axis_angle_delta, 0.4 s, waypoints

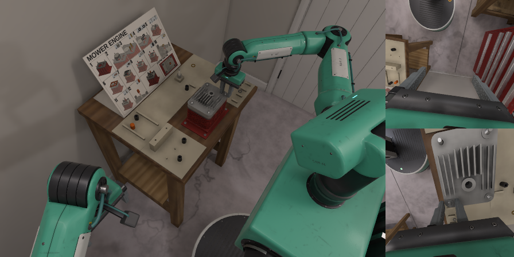R 464 -362 140, 0 0 -100, 100 1 0, 24. L 420 298 329, 0 0 -100, 0 100 0, 110. Base. Camera 181 337 971, 29 -47 -83, -82 -58 4

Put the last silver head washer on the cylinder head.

right position: 0.0 -2.2 0.8; rotation: -0.27 -0.05 -0.96 0.8; gripper: 2.9
left position: 0.0 0.0 0.0
base: 0.0 0.0 0.0
